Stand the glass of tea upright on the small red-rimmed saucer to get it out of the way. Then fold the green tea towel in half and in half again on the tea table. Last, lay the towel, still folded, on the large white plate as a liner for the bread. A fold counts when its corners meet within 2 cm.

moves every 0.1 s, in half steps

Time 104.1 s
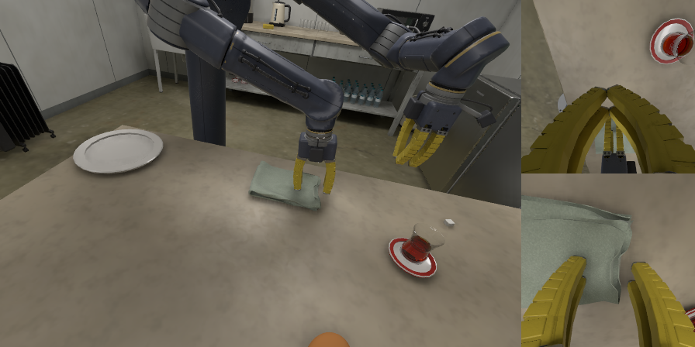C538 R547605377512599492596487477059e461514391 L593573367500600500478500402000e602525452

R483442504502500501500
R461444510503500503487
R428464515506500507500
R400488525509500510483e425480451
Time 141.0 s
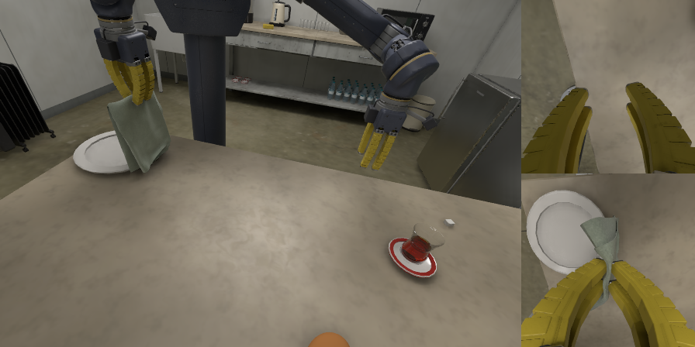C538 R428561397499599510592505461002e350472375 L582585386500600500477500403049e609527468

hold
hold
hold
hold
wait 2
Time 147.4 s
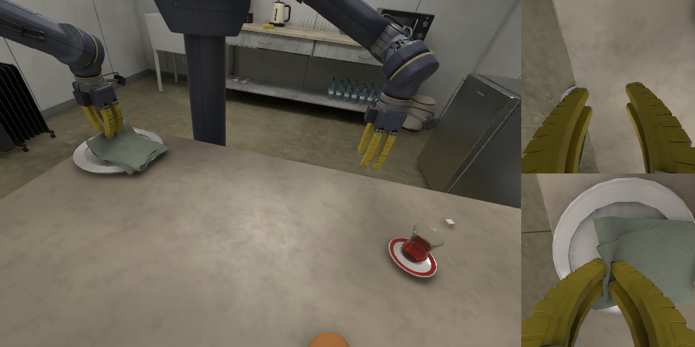C538 R392598413500600506592503461002e316499400 L582585386500600500477500403049e609527468

R465532516494500499500e466524544
R465530516494500499500e469520543
R470524513494500499500e471518542
R476518510496500500540e480512531
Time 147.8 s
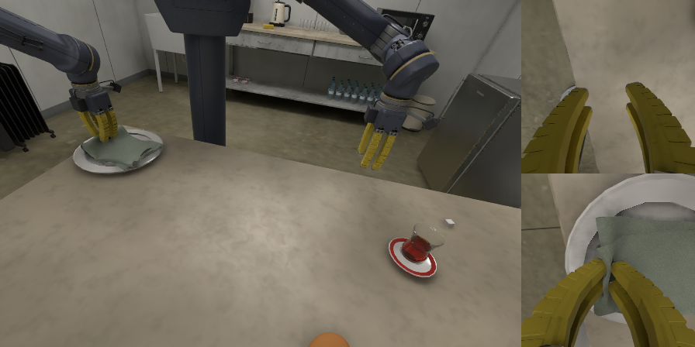C538 R385605417500600501592500460002e309504410 L582585386500600500477500403049e609527468

R487510505497500501540
R497502501498500499540
R500500500500500500540
R500500500
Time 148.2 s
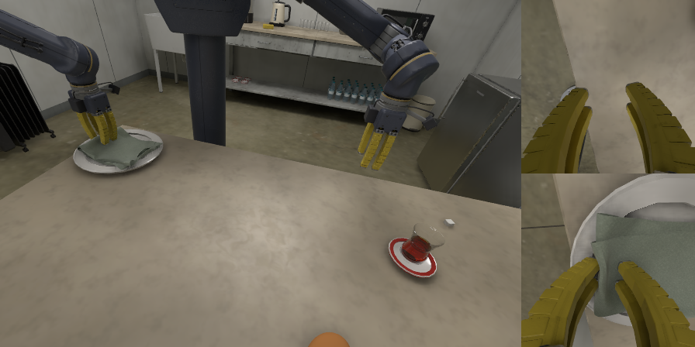C538 R383606417500600500592500461029e308505412 L582585386500600500477500403049e609527468

hold
hold
hold
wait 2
R499480497
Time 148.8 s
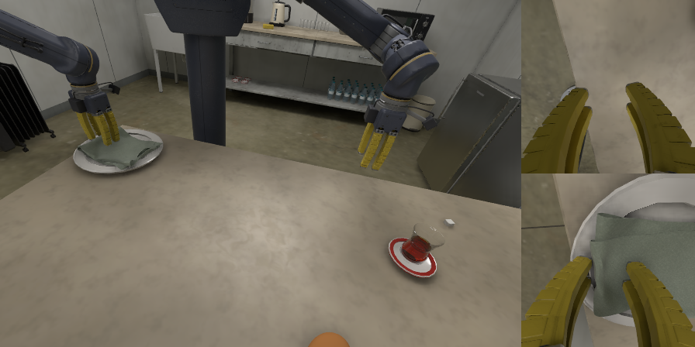C538 R383606417500600500592500461045e308505411 L582585386500600500477500403049e609527468

R499460493500500500503
R496446485
R492438473500500500514
R482436455
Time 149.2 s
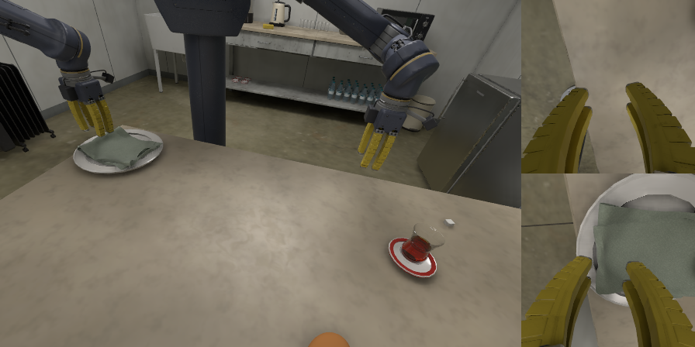C538 R382595414500600500592500461045e305498415 L582585386500600500477500403049e609527468

R474440439500500500525
R471444431
R471446431500500500512
R473452441
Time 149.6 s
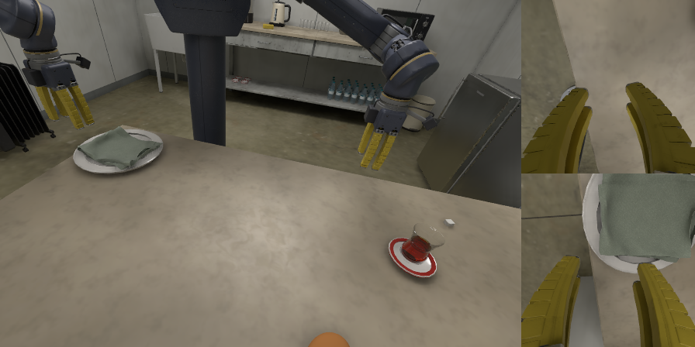C538 R376581400501600500592499461077e299489421 L582585386500600500477500403049e609527468

R477462451499500502503
R485472463
R490482476
R494492489
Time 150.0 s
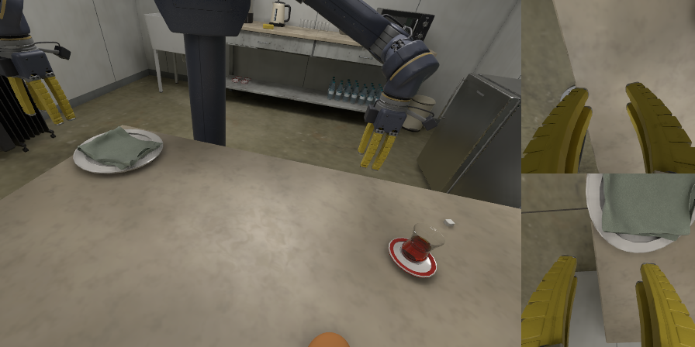C538 R373575391500600500592500461081e298486424 L582585386500600500477500403049e609527468

hold
R500500500500500500500
hold
R502500501500500500495
R512506512503502499500
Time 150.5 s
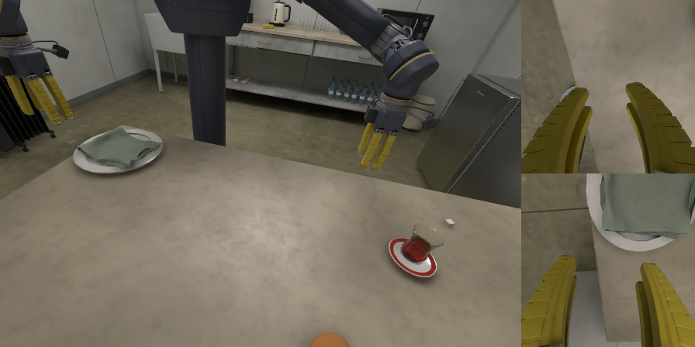C538 R373575391500600500592500460081e298486424 L582585386500600500477500403049e609527468

R527514524508502497487
R544522540512502497500
R556528552515504496481e529512453
R563532562517504492500
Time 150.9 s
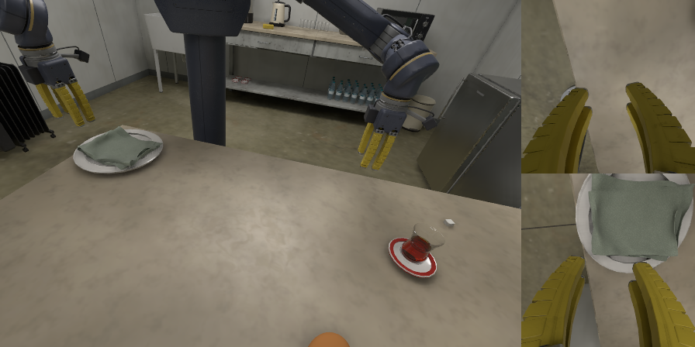C538 R383580401503600509591501458058e303488416 L582585386500600500477500403049e609527468

R569534567517504490486
R572536570519504491500
R569538567518504493491
R559538560516504494500
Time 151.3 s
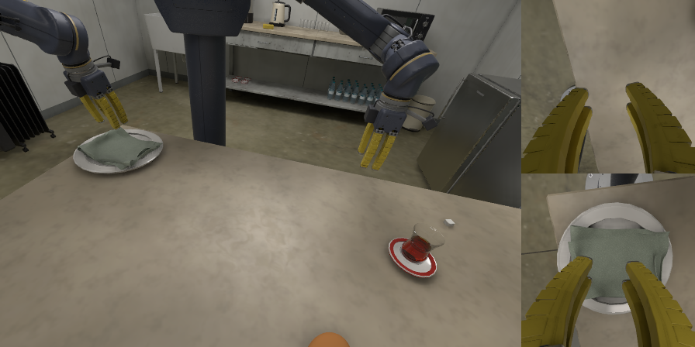C538 R398588416509597523590502456044e312497405 L582585386500600500477500403049e609527468

R552540552512504492500
R540544543507502494500
R532544537
R522536529e527534483
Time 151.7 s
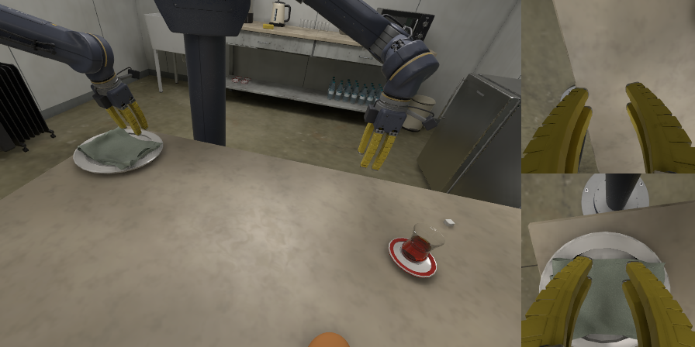C538 R407598425512596527589502455043e320508399 L582585386500600500477500403049e609527468

R516528520
R507516509
hold
hold
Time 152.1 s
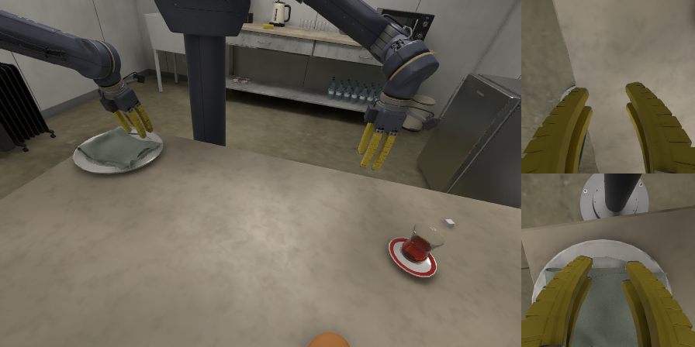C538 R408601427512596527589501455043e322511398 L582585386500600500477500403049e609527468

R499502502503500499500
R499508502508500497500
R497512503510500496500
R498512506509500495500
